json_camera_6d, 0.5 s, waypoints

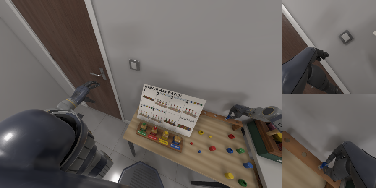R 634 153 663, 0 67 74, 24 -72 65, 1, tips 15 35 124, 16 57 125, 6 44 70, -10 40 61, -21 40 56. L -287 -5 595, 27 -1 96, -27 96 9, 96, tips 15 12 123, 21 -106 124, 4 -106 125, -13 -107 122, -28 -104 102. Base. Camera 731, 0 -67 -74
{"right": {"position": [0.634, 0.153, 0.663], "rotation": [-0.970, -0.177, 0.165, 0.243, -0.722, 0.648], "gripper": 0.001, "thumb": [0.015, 0.035, 0.124], "index": [0.016, 0.057, 0.125], "middle": [0.006, 0.044, 0.070], "ring": [-0.010, 0.040, 0.061], "little": [-0.021, 0.040, 0.056]}, "left": {"position": [-0.287, -0.005, 0.595], "rotation": [0.925, 0.282, -0.254, -0.268, 0.959, 0.089], "gripper": 0.096, "thumb": [0.015, 0.012, 0.123], "index": [0.021, -0.106, 0.124], "middle": [0.004, -0.106, 0.125], "ring": [-0.013, -0.107, 0.122], "little": [-0.028, -0.104, 0.102]}, "base": [0.000, 0.000, 0.000]}

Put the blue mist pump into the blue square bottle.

{"right": {"position": [0.635, 0.136, 0.644], "rotation": [-0.970, -0.178, 0.164, 0.242, -0.722, 0.649], "gripper": 0.000, "thumb": [0.016, 0.041, 0.122], "index": [0.017, 0.051, 0.123], "middle": [0.006, 0.044, 0.064], "ring": [-0.010, 0.042, 0.058], "little": [-0.021, 0.041, 0.052]}, "left": {"position": [-0.287, -0.005, 0.595], "rotation": [0.925, 0.282, -0.254, -0.268, 0.959, 0.089], "gripper": 0.096, "thumb": [0.015, 0.012, 0.123], "index": [0.021, -0.106, 0.124], "middle": [0.004, -0.106, 0.125], "ring": [-0.013, -0.107, 0.122], "little": [-0.028, -0.104, 0.102]}, "base": [0.000, 0.000, 0.000]}
